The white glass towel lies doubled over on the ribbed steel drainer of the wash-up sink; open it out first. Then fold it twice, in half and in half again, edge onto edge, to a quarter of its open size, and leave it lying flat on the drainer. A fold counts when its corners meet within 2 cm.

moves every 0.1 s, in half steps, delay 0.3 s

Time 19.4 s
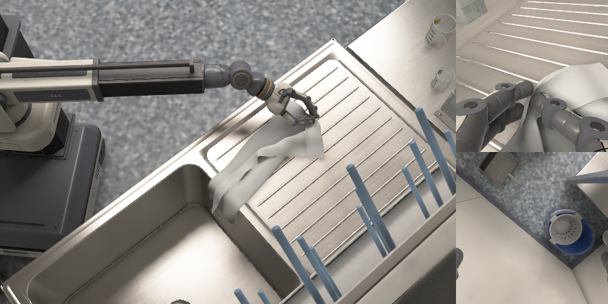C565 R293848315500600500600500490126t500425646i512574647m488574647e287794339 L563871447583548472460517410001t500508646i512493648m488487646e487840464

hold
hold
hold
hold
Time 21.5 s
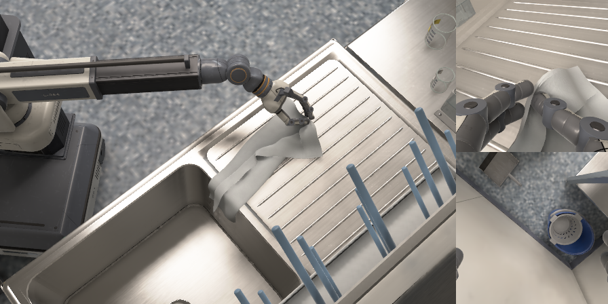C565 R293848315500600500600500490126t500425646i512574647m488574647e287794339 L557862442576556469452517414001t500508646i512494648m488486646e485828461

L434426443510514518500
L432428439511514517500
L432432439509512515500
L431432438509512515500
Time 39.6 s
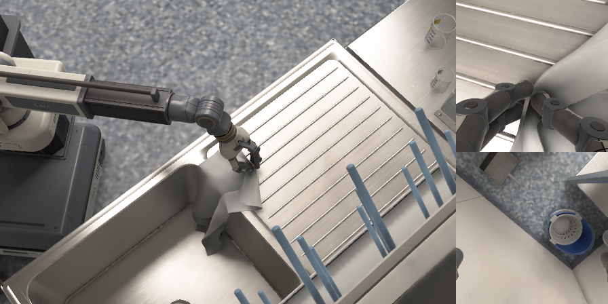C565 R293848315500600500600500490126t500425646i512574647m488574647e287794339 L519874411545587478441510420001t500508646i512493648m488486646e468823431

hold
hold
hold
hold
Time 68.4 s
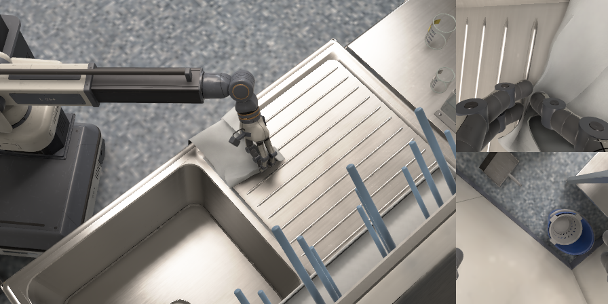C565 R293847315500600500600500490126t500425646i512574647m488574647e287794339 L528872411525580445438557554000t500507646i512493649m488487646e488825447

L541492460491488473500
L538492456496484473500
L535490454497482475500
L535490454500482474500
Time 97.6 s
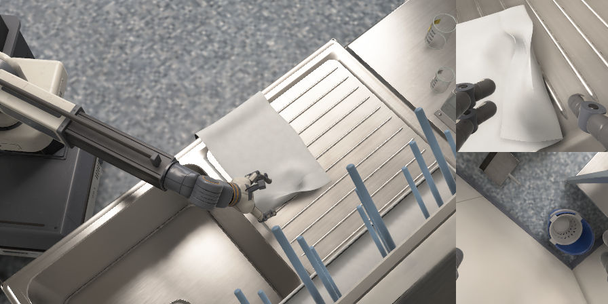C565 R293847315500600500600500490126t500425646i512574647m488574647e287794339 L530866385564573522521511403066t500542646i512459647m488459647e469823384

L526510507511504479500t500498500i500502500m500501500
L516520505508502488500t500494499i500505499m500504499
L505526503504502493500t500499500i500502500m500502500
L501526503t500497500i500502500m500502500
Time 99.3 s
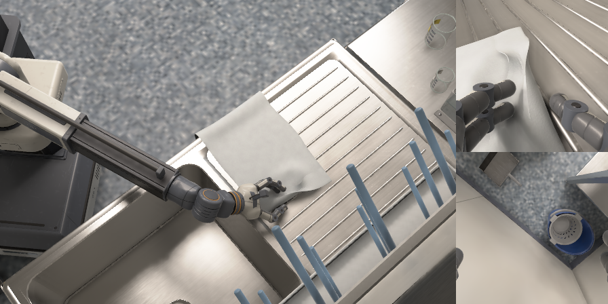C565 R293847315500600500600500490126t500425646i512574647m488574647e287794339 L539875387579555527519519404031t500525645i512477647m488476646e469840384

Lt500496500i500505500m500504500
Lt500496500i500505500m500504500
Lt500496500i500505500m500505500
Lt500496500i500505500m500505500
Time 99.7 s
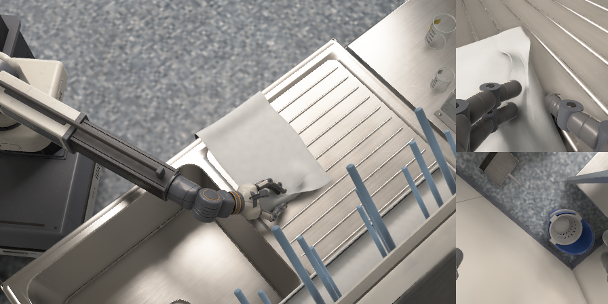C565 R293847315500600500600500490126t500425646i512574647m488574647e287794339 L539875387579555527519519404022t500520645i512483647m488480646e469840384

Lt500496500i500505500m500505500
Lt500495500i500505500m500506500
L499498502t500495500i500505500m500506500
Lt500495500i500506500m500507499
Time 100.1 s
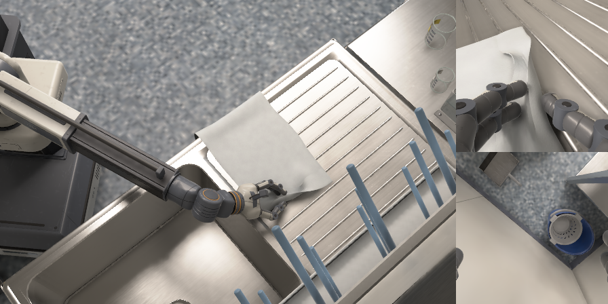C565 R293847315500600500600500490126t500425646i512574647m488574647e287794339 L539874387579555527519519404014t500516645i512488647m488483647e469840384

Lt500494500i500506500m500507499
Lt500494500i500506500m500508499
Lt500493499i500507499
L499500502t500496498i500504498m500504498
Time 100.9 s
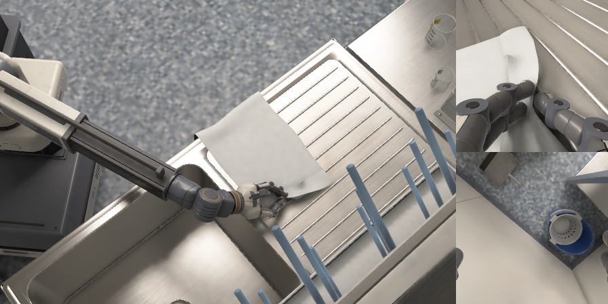C565 R293847315500600500600500490126t500425646i512574647m488574647e287794339 L539874387579555527519519404002t500511647i512495648m488489648e469840384

hold
hold
hold
hold
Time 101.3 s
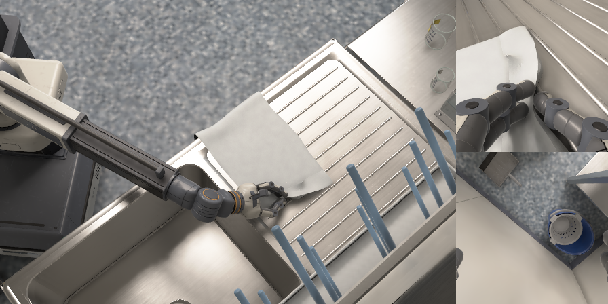C565 R293847315500600500600500490126t500425646i512574647m488574647e287794339 L539874387579555527519519404001t500510647i512495648m488490647e469840384

hold
hold
hold
hold
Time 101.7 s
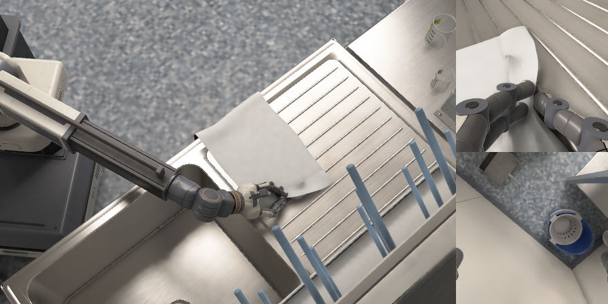C565 R293847315500600500600500490126t500425646i512574647m488574647e287794339 L539874387579555527519519404001t500510647i512495648m488490647e469840384

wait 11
L499494502
L499486502
L499474497
L497464493
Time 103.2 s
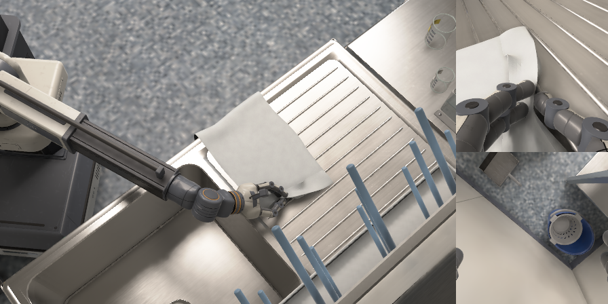C565 R293847315500600500600500490126t500425646i512574647m488574647e287794339 L539874387579555527519519404001t500510647i512495648m488490647e469840384

L496462488
L496464483
L498472484
L497482491
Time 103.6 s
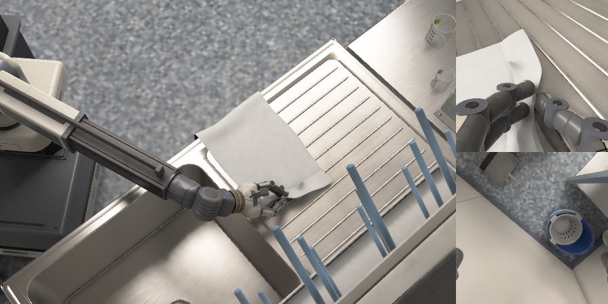C565 R293847315500600500600500490126t500425646i512574647m488574647e287794339 L539870386579555527519519404000t500510647i512495648m488491647e469836383

L498490496
hold
hold
hold
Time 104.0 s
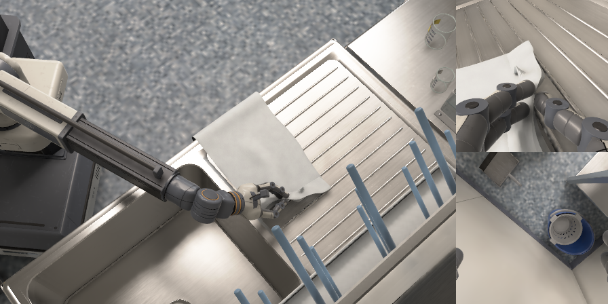C565 R293847315500600500600500490126t500425646i512574647m488574647e287794339 L538865383579555527519519404000t500510647i512495648m488491647e469832381

hold
hold
L496496495498502499500
L495496485498506499500
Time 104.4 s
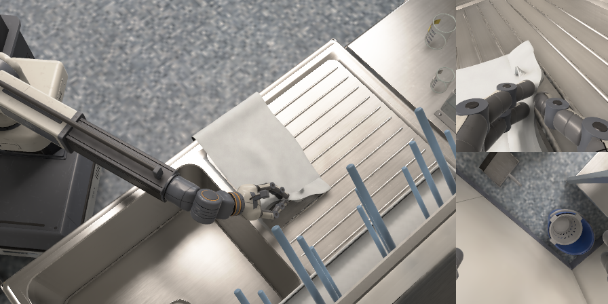C565 R293847315500600500600500490126t500425646i512574647m488574647e287794339 L538865383579555527519519404000t500510647i512495648m488491647e469832380

L492496471498510496500
L493496460498514496500
L491496451497516493500
L489498450497518493500
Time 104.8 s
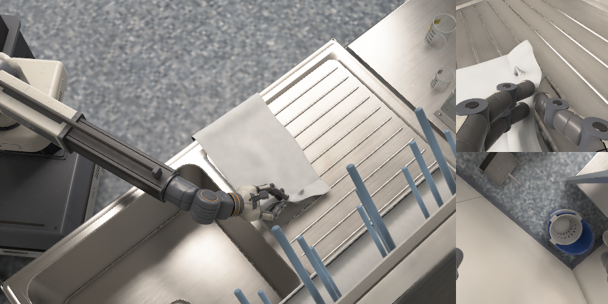C565 R293847315500600500600500490126t500425646i512574647m488574647e287794339 L538865382580555526518519403000t500510647i512495648m488491647e468832380

L487502451498518496500
L484504451498516499500
L482506450500514500500
L477506454500514500500
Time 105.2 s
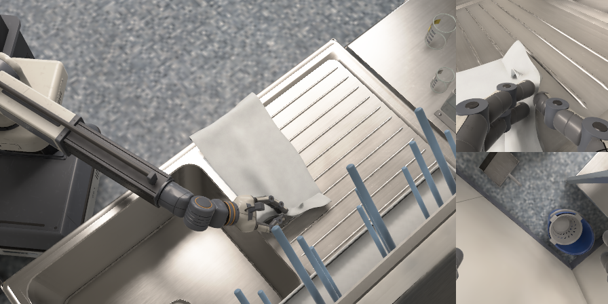C565 R293847315500600500600500490126t500425646i512574647m488574647e287794339 L537865371584552515508516402000t500510647i512495648m488491647e465833377

L471506460502514501500
L464506467502514504500
L459506475502512504500
L459506483502510504500
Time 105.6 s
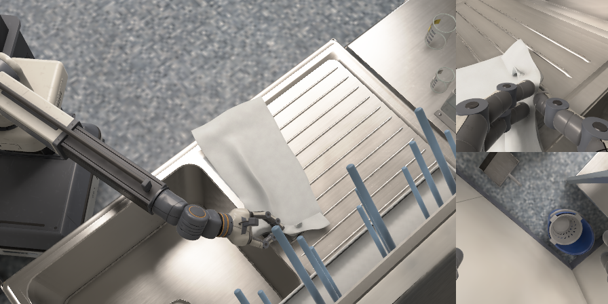C565 R293847315500600500600500490126t500425646i512574647m488574647e287794339 L534866362585552507498516401000t500510647i512495648m488491647e461835373

L465504487502508504500
L477502492502506504500
L488498497
hold
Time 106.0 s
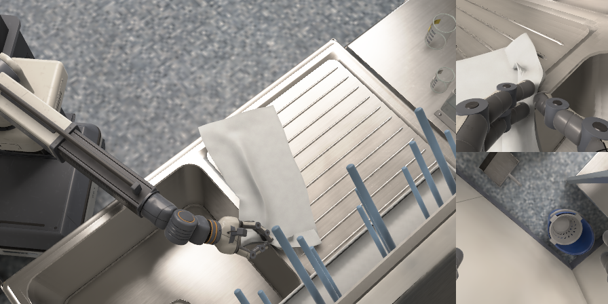C565 R293847315500600500600500490126t500425646i512574647m488574647e287794339 L526869355584554500488518402000t500510647i512495648m488491647e454836371

hold
hold
hold
hold
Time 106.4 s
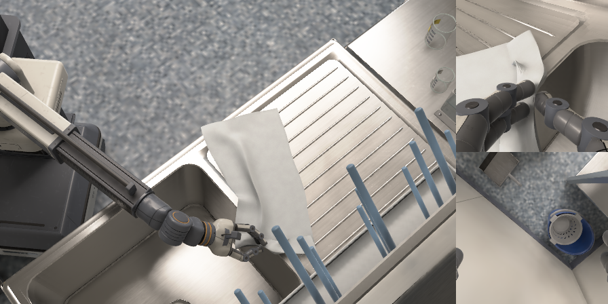C565 R293847315500600500600500490126t500425646i512574647m488574647e287794339 L523870353583555498485519403000t500510647i512495648m488491647e452836371

L501496503
hold
hold
hold
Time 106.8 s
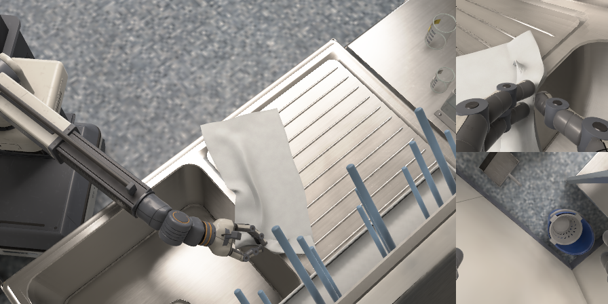C565 R293847315500600500600500490126t500425646i512574647m488574647e287794339 L523870353583555498485519403000t500510647i512495648m488491647e452836371

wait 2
L497500508
L498504511
L498506513
L500504512
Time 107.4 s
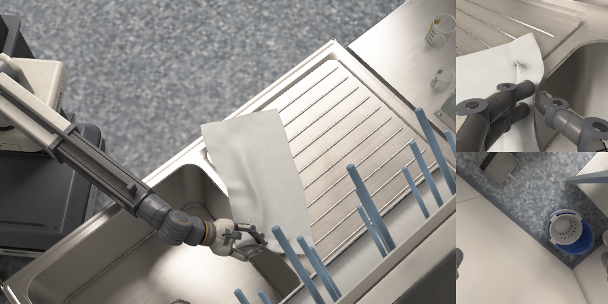C565 R293847315500600500600500490126t500425646i512574647m488574647e287794339 L523870354583555498485519403000t500510647i512495648m488491647e452836371

L499502509
hold
hold
hold
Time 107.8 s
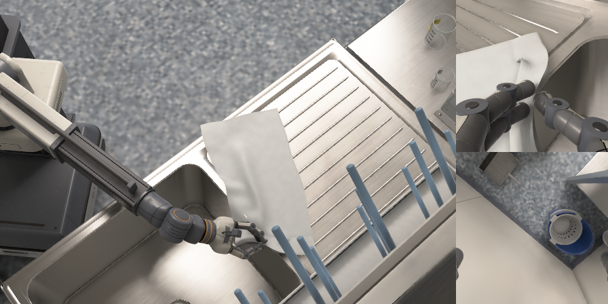C565 R293847315500600500600500490126t500425646i512574647m488574647e287794339 L523871355583555498485519403000t500510647i512495648m488491647e452837373

Lt500493496i500507497m500504498
Lt500501498i500497498m500497499
Lt500511499i500486499m500489500
Lt500514499i500482499m500486500
Lt500513500i500484500
Lt500507500i500491500
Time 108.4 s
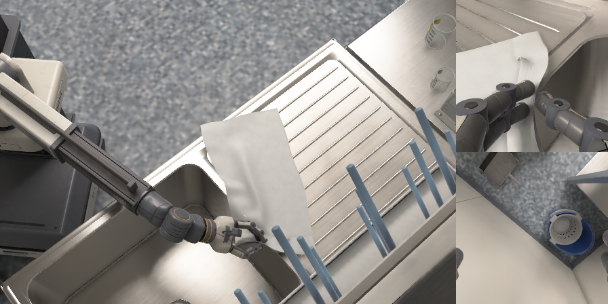C565 R293847315500600500600500490126t500425646i512574647m488574647e287794339 L523872356583555498485519403002t500511646i512494647m488490646e452837373

hold
Li500499500
hold
hold
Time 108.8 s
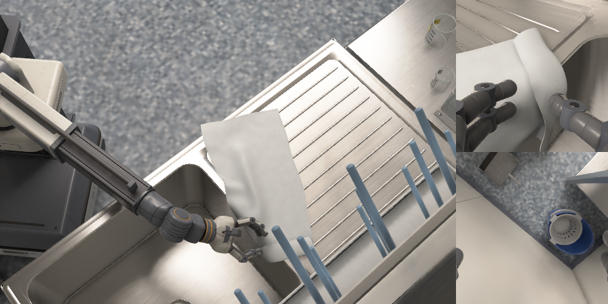C565 R293847315500600500600500490126t500425646i512574647m488574647e287794339 L523872356583555498485519403029t500524645i512478647m488478647e452837373

L498488503t500503500i500497500m500497500
L498480503t500511500i500488500m500488500
L499466504t500519500i500480500m500480500
L498454506t500525500i500475500m500475500
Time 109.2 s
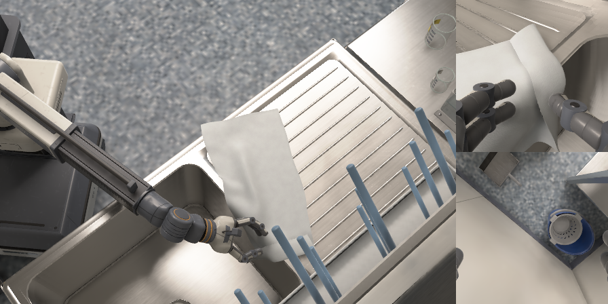C565 R293847315500600500600500490126t500425646i512574647m488574647e287794339 L523872356583555498485519403031t500524646i512477647m488477647e452837373

L501448510t500527500i500473500m500473500
L501450517499498502500
L505460529497492505500i500489499
L506470542495488508500
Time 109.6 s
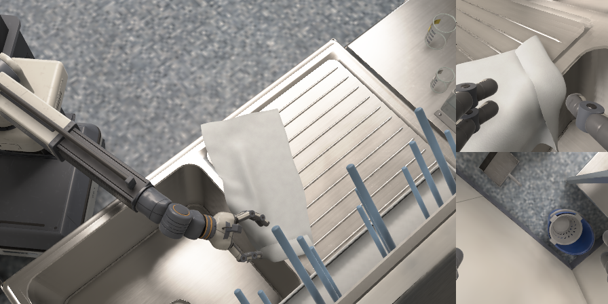C565 R293847315500600500600500490126t500425646i512574647m488574647e287794339 L523865357583555498485519403072t500545646i512456647m488456647e452833374

L508480553494484513500
L508486560493484515500
L509488563493482515500
L510488566493482515500
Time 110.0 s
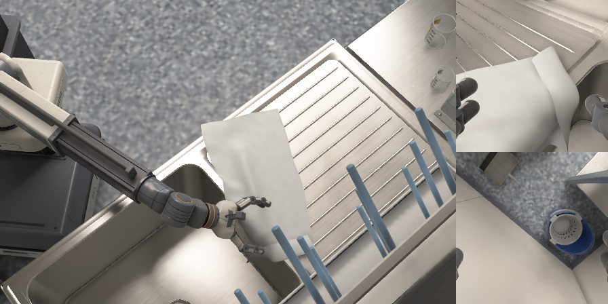C565 R293847315500600500600500490126t500425646i512574647m488574647e287794339 L524858363581559501490516402101t500560646i512441647m488442647e454825377

L511488564493482515500
L511488564493482515500
L509490563493482515500
L510492561493484515500
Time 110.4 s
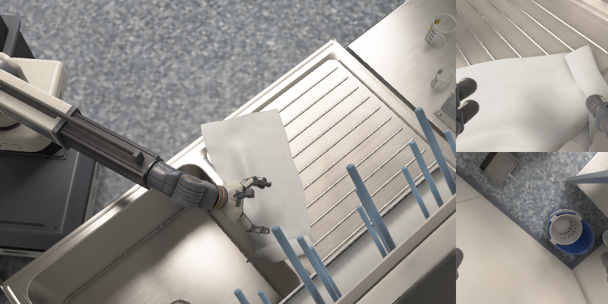C565 R293847315500600500600500490126t500425646i512574647m488574647e287794339 L526856376573567508501510401102t500560646i512441647m488441647e460819384

L511496557493488510500
L507502552496492507500
L504510548
L505516544
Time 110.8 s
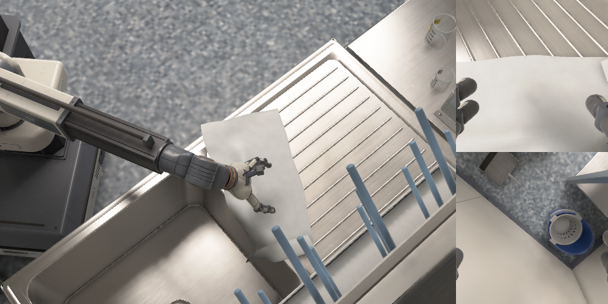C565 R293847315500600500600500490126t500425646i512574647m488574647e287794339 L528855388566574512511506401102t500560646i512441647m488441647e466814392

L504518541500498500500
L504518541
L504518541
L504518541
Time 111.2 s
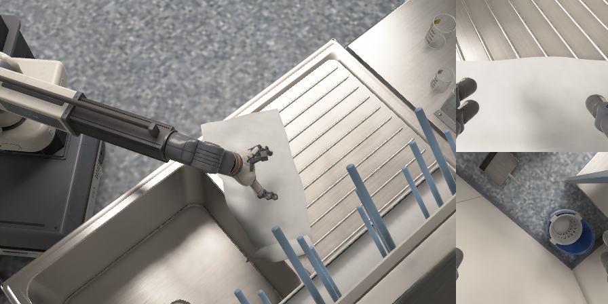C565 R293847315500600500600500490126t500425646i512574647m488574647e287794339 L530858398563577513515505401102t500560646i512441647m488441647e469815400

L505516539
L505514537
L501510527
L500506519
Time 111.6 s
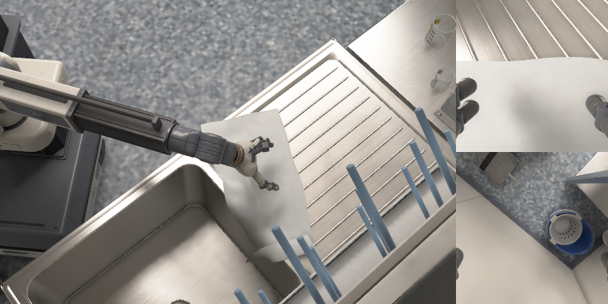C565 R293847315500600500600500490126t500425646i512574647m488574647e287794339 L532862406563577514516505401102t500560646i512441647m488441647e470819407

L499502509
hold
hold
hold
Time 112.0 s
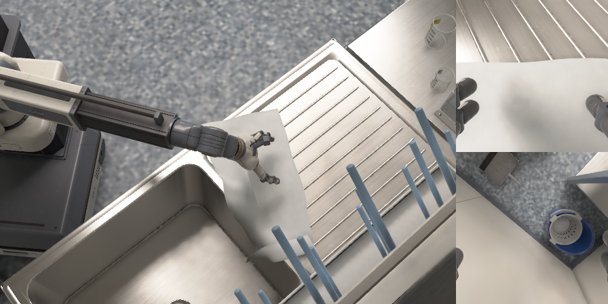C565 R293847315500600500600500490126t500425646i512574647m488574647e287794339 L533865412563577514516505401102t500560646i512441647m488441647e471821412

hold
hold
hold
L497496501
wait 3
L499504502
L499512502
L497524501
L497532501
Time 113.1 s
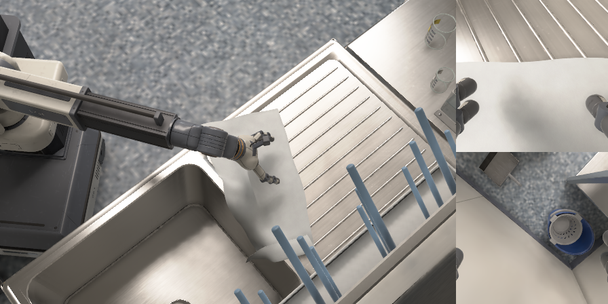C565 R293847315500600500600500490126t500425646i512574647m488574647e287794339 L532866412563577514516505401102t500560646i512441647m488441647e471821412

L497532501
L499526502
L499516502
L499508502
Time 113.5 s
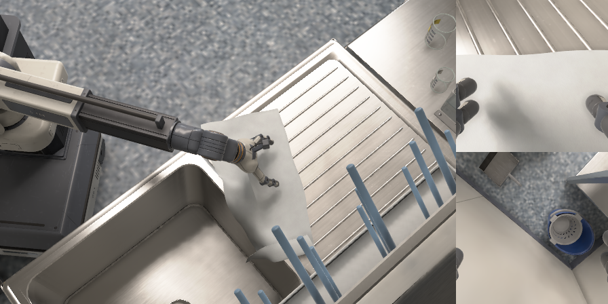C565 R293847315500600500600500490126t500425646i512574647m488574647e287794339 L532872411563577514516505401102t500560646i512441647m488441647e470826412

L497504501
hold
hold
L499502502499502502500
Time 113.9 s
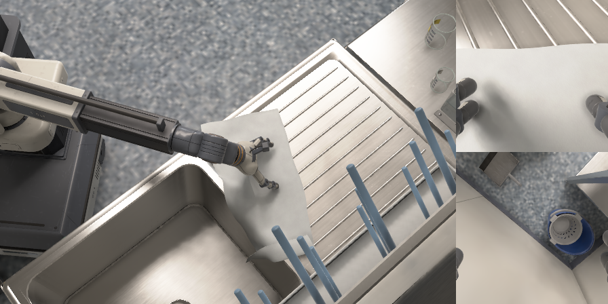C565 R293847315500600500600500490126t500425646i512574647m488574647e287794339 L533875411563576514515505401102t500560646i512441647m488441647e470829412

L499502502497506501500m500501500
L501502503498510499500
L502502504498516499500
L505502503499518502500
L504502505499520502500m500502500
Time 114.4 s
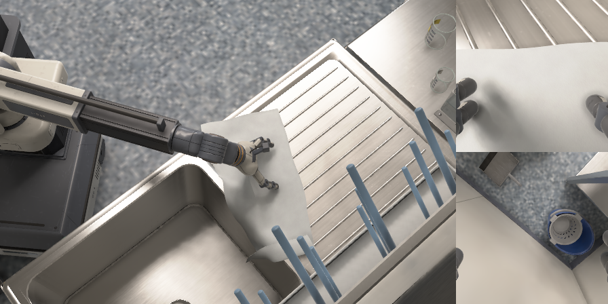C565 R293847315500600500600500490126t500425646i512574647m488574647e287794339 L533875411563576513514506401102t500560646i512441647m488441647e471829413

L505502503500520500500t500499499
L503502502498522499500
L503502502500522500500
L502502504499520502500m500502501
